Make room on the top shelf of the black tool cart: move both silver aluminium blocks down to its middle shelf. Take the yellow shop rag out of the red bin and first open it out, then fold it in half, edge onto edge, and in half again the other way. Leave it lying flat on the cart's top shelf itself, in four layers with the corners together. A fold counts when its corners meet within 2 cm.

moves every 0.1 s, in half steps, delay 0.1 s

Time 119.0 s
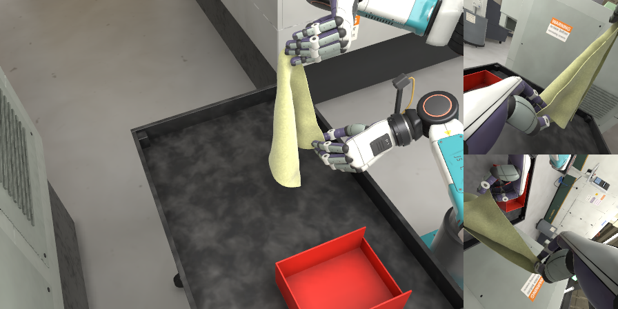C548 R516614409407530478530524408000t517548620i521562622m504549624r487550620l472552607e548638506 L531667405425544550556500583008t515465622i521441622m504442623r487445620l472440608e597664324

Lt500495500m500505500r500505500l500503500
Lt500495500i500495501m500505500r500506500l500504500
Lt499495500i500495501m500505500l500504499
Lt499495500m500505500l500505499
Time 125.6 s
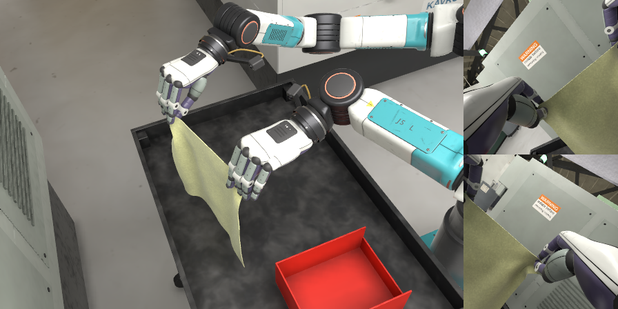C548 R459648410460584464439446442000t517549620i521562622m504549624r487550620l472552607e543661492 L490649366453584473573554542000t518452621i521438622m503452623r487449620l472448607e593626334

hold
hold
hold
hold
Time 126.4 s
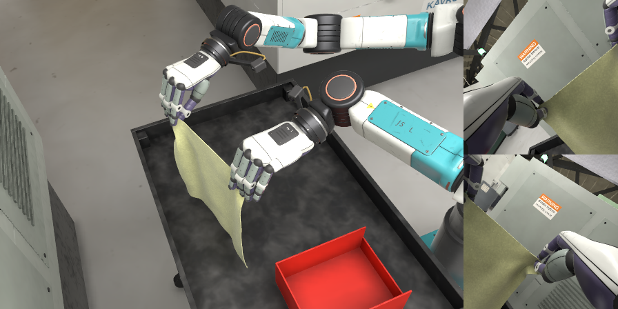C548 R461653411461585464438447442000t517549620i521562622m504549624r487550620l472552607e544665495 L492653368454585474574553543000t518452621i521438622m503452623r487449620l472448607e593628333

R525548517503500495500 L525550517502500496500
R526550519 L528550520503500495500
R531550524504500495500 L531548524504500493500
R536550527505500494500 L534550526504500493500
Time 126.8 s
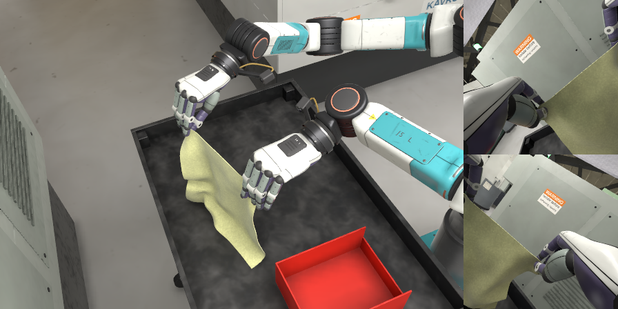C548 R466664415463586465437449441000t517549620i521562622m504549624r487550620l472552607e548670503 L497664371457587475575549544000t518452621i521438622m503452623r487449620l472448607e592632332

R537548525505500494500e524512543 L537548525504500493500
R537548525505500494500e524508543 L539548526504500493500
R538548527505500494500 L540546528504500493500
R538548527505500494500 L540548528504500493500e494518504
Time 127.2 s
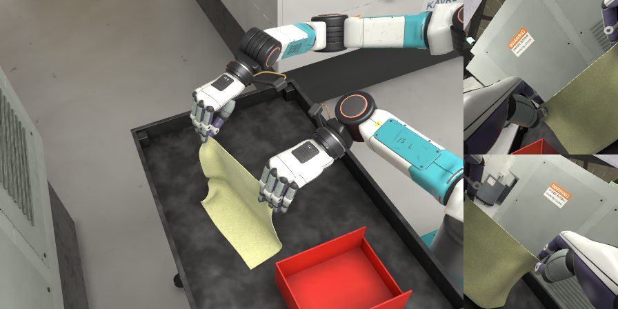C548 R474675421467589469435455439000t517549620i521562622m504549624r487550620l472552607e553673513 L506675377462590478578544545000t518451620i521438622m503452623r487449620l472448607e592637332

R538546527505500494500 L538548527504500493500e493516505
R539546526505500494500 L538546527505500494500e492518507
R540546528506500492500 L540546528506500492500e495516506
R540544528506500492500 L540544526504500491500e495518506
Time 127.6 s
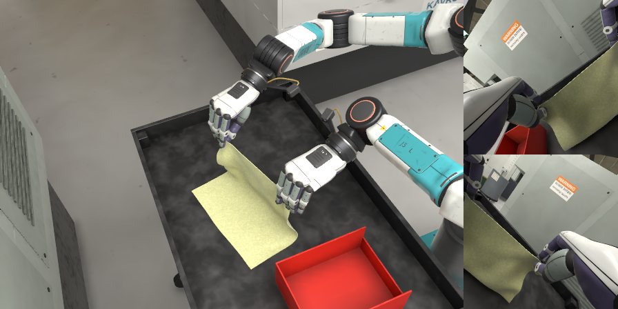C548 R483686427471592473433460438000t517549620i521562622m504549624r487550620l472552607e559674521 L514686384466592481580539546000t518451620i521438622m503452623r487449620l472448607e590641333

R541542529505498494500 L541540529504500491500
R540542526506498492500 L540540528504500491500
R540534528506500492500 L540534528504500491500
R541530529508500493500 L541532529504500491500
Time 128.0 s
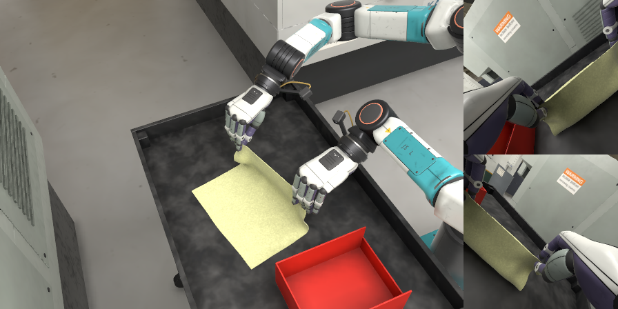C548 R492695434476594477431467436000t517549620i521562622m504549624r487550620l472552607e566673529 L523695390473595484582532548000t518451620i521438622m503451623r487449620l472448607e589646334

R540530528509500491500 L541530529504500491500e491514513
R540528528507500490500 L540528528505500489500e491512513
R542526527506500492500 L541526529507500490500e493516510
R544526528509500491500 L543524530507500490500
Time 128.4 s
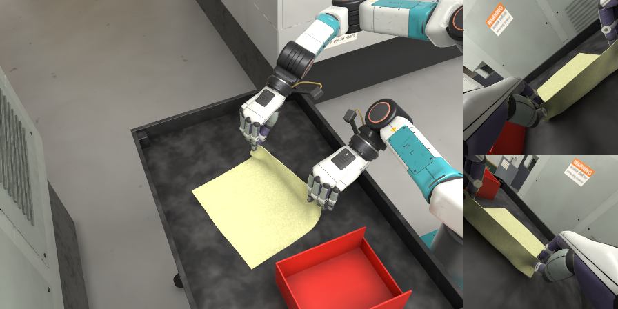C548 R501702440482597483429475434000t517549620i521562622m504549624r487550620l472552607e571671535 L533702397480597488584524549000t518451620i521438622m503452623r487449620l472448607e587649337

R541526529509500491500 L541524529505500489500
R540526528507500490500 L540524528504500491500
R533522523506500492500 L533522523504500493500
R527514518504500495500 L525516517504500493500
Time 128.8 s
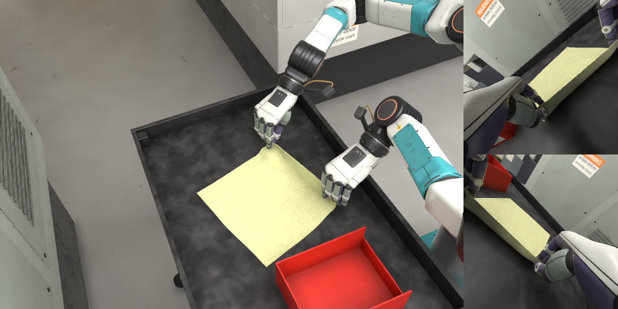C548 R510708447488599488427483433000t517549620i521562622m504549624r487550620l472552607e576667540 L542708403486599492585516550000t518451620i521438622m503452623r487449620l472448607e586654339

R515508510504498497500 L515508510
hold
hold
hold
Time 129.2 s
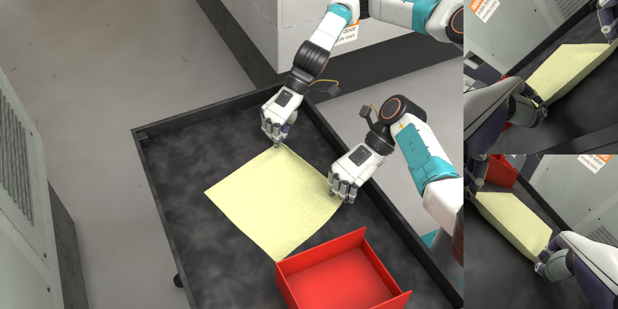C548 R513710449490599490428486432000t517549620i521562622m504549624r487550620l472552607e577666541 L544709405489599493586513550000t518451620i521438622m503451623r487449620l472448607e585655340

hold
R500498500
hold
R500496500 L500500500
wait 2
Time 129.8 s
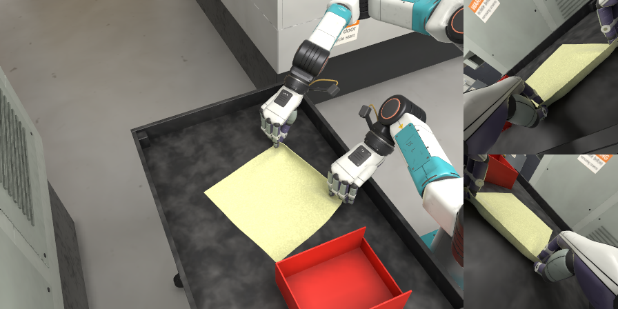C548 R513710449490599490428486432000t517549620i521562622m504549624r487550620l472552607e577666541 L544709405489599493586513550000t518451620i521438622m503451623r487449620l472448607e585655340

R500500500 L500498500
hold
R497494496 L498492499
R490482488501498498500 L492484494503496499500
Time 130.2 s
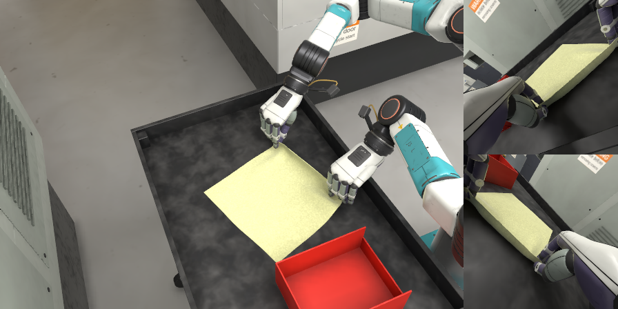C548 R512709448490599490428486432000t517549620i521562622m504549624r487550620l472552607e576666540 L544709405489599493586513550000t518451620i521438622m503451623r487449620l472448607e586655340

R477472482504496497500 L482474487504494497500e504480493
R468464475504494495500 L477466480503494495500
R461460470504494495500 L472460475502494496500
R457462466504494497500 L465460472504494497500
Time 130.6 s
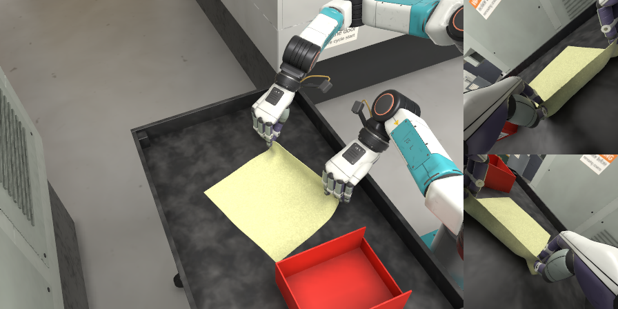C548 R506702443493599493430490429000t517549620i521562622m504549624r487550620l472552607e568670533 L539702401492600495584510554000t518451620i521438622m503451623r487449620l472448607e587650338

R456466463503496499500 L460466467
R455468460 L458470464500498500500
R452474457500498500500 L455474460499498502500
R450482458499498502500 L452482457e510486485
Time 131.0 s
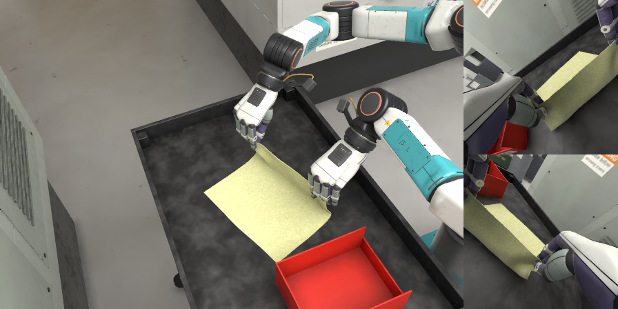C548 R495695434495600493432492427000t517549620i521562622m504549624r487550620l472552607e558673520 L529695393492600495582509556000t518451620i521438622m503451623r487449620l472448607e589647334

R450492458498500504500e466502448 L452492457499500502500e509490487
R451502458 L453500459498500504500e506498492
R454508462 L454510462e506504492
R456518463 L458520464
